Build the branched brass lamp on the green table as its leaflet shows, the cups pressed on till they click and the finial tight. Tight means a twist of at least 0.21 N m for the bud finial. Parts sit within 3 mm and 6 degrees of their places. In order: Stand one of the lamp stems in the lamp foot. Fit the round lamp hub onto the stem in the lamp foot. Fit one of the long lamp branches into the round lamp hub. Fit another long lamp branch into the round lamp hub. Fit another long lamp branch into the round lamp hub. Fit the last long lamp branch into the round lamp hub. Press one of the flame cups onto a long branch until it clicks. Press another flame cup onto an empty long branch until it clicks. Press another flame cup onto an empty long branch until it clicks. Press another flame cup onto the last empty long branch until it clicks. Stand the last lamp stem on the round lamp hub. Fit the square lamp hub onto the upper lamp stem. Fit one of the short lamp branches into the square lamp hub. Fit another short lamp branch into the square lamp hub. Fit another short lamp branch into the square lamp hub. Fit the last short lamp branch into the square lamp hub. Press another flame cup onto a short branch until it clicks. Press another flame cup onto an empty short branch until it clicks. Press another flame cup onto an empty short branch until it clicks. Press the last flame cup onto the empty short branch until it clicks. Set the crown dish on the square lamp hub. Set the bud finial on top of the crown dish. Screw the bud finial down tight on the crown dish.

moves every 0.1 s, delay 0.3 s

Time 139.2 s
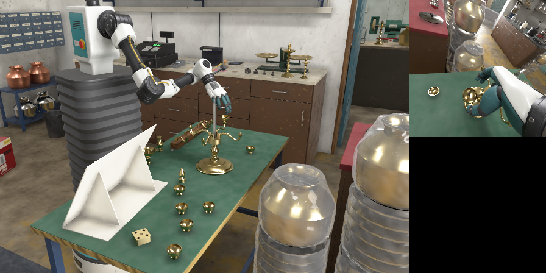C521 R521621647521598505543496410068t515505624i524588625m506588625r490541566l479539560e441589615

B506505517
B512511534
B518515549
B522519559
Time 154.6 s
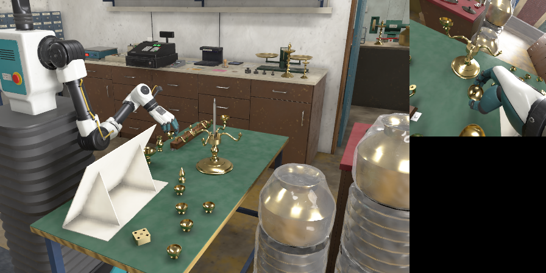C521 R458643629514597522584500446038t515519624i524572625m507573625r490543556l478542551e386627573

hold
hold
hold
R508490501
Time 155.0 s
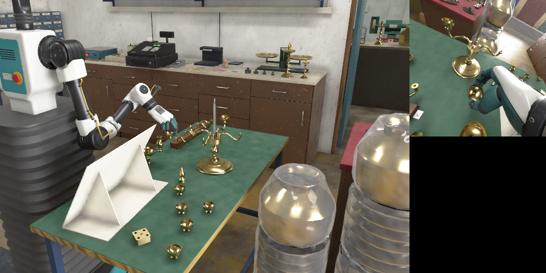C521 R457643630514597522584500446038t515519624i524572625m507573625r490543556l478542551e386627573

R518480500499501500500
R529469499498501501500
R536463498498502501500
R540461498498502501500
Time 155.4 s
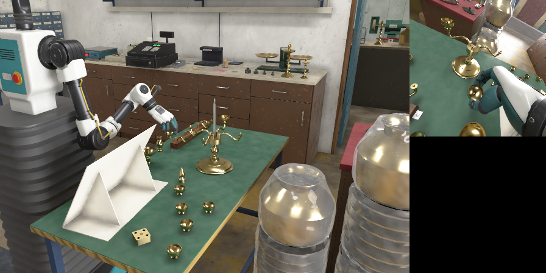C521 R459641629514597522584500446038t515519624i524572625m507573625r490543556l478542551e388626573

R538466498
R528483499499501500500
R516500500499501500500
R506504502
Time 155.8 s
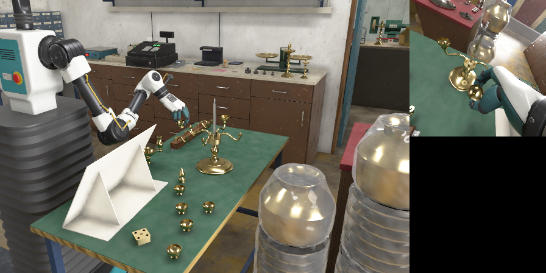C521 R476625627513597519583500444038t515519624i524572625m507573625r490543556l478542551e415615572

R501502503
hold
hold
R498499512499500499500
